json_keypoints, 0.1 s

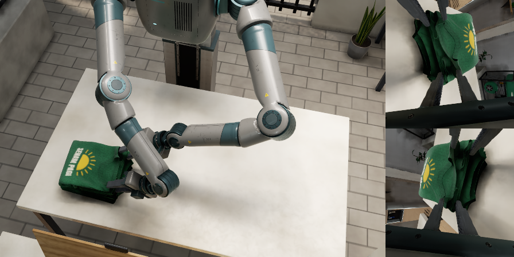R 653 -65 91, -3 -78 -62, -13 62 -77, 30. L 511 -74 92, 12 -77 -62, -6 -63 77, 33. Base. Camera 1170 364 1405, -53 -15 -84, -27 96 0
{"right": {"points": [656.9, 28.2, 166.2, 656.1, -81.1, 110.7, 649.8, -49.9, 71.9]}, "left": {"points": [497.0, 18.7, 166.1, 509.5, -91.1, 112.2, 512.5, -57.5, 70.9]}, "base": [0.0, 0.0, 0.000]}

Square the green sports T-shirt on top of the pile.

{"right": {"points": [655.9, 46.1, 182.1, 653.8, -58.6, 118.4, 647.6, -24.4, 82.2]}, "left": {"points": [493.6, 37.2, 181.7, 506.8, -68.4, 119.8, 509.4, -30.7, 80.2]}, "base": [0.0, 0.1, 0.000]}
